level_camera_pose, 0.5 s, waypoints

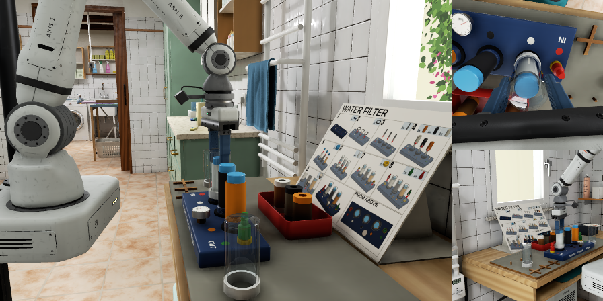R -17 164 795, 0 100 0, -42 0 91, 51. Base. Camera 309, 0 18 98, 100 0 0
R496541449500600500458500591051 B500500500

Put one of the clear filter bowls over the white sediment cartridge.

R496541450500600500563500577041
